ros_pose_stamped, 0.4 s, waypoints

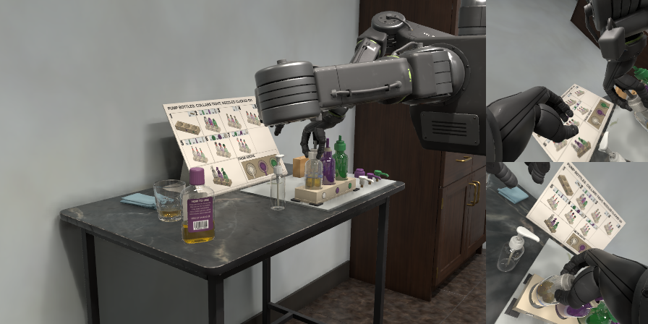R 443 10 137, 1 0 -100, 98 -19 1, 24, tips 13 21 104, 20 57 105, 5 60 105, -9 36 48, -18 35 43. L 474 138 222, 48 -43 -77, -57 51 -64, 14, tips 13 -26 105, 17 -53 105, 4 -53 106, -11 -53 102, -23 -55 92. Base. Camera -310 1153 397, 65 -73 -20, -75 -66 -1
right_pose: {position: {x: 0.4426, y: 0.0100, z: 0.1373}, orientation: {x: 0.770, y: 0.637, z: 0.001, w: 0.003}}
right_gripper: {position: 0.0243}
right_thumb: {thumb_x: 0.0132, thumb_y: 0.0214, thumb_z: 0.1040}
right_index: {index_x: 0.0202, index_y: 0.0565, index_z: 0.1048}
right_middle: {middle_x: 0.0054, middle_y: 0.0602, middle_z: 0.1050}
right_ring: {ring_x: -0.0087, ring_y: 0.0362, ring_z: 0.0476}
right_little: {little_x: -0.0183, little_y: 0.0352, little_z: 0.0432}
left_pose: {position: {x: 0.4740, y: 0.1383, z: 0.2225}, orientation: {x: -0.383, y: 0.858, z: -0.311, w: 0.141}}
left_gripper: {position: 0.0144}
left_thumb: {thumb_x: 0.0127, thumb_y: -0.0257, thumb_z: 0.1049}
left_index: {index_x: 0.0175, index_y: -0.0526, index_z: 0.1051}
left_middle: {middle_x: 0.0036, middle_y: -0.0529, middle_z: 0.1055}
left_ring: {ring_x: -0.0109, ring_y: -0.0526, ring_z: 0.1017}
left_little: {little_x: -0.0232, little_y: -0.0547, little_z: 0.0917}
base: {forward: 0.0000, left: 0.0000, turn_left: 0.000}

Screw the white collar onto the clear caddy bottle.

right_pose: {position: {x: 0.4430, y: 0.0104, z: 0.1428}, orientation: {x: 0.762, y: 0.648, z: 0.000, w: 0.003}}
right_gripper: {position: 0.0239}
right_thumb: {thumb_x: 0.0132, thumb_y: 0.0203, thumb_z: 0.1039}
right_index: {index_x: 0.0199, index_y: 0.0581, index_z: 0.1047}
right_middle: {middle_x: 0.0050, middle_y: 0.0612, middle_z: 0.1050}
right_ring: {ring_x: -0.0081, ring_y: 0.0349, ring_z: 0.0477}
right_little: {little_x: -0.0177, little_y: 0.0344, little_z: 0.0433}
left_pose: {position: {x: 0.4743, y: 0.1384, z: 0.2223}, orientation: {x: -0.383, y: 0.858, z: -0.312, w: 0.140}}
left_gripper: {position: 0.0142}
left_thumb: {thumb_x: 0.0126, thumb_y: -0.0258, thumb_z: 0.1049}
left_index: {index_x: 0.0175, index_y: -0.0525, index_z: 0.1051}
left_middle: {middle_x: 0.0036, middle_y: -0.0532, middle_z: 0.1049}
left_little: {little_x: -0.0233, little_y: -0.0551, little_z: 0.0917}
base: {forward: -0.0001, left: -0.0002, turn_left: 0.000}
